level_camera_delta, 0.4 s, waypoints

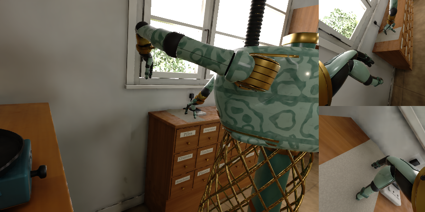R 232 315 1178, -1 100 3, -49 -3 87, 81, tips 13 -11 103, 17 86 105, 3 89 105. L -46 53 813, 0 100 -1, -12 -1 -99, 46, tips 13 -9 105, 17 -69 105, 3 -69 105. Camera 1088, 2 22 97, 100 -7 0

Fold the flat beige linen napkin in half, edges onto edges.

R500502501t500500501i500503498m500500500 L500500500500500500499t500500500i500500500m500499500
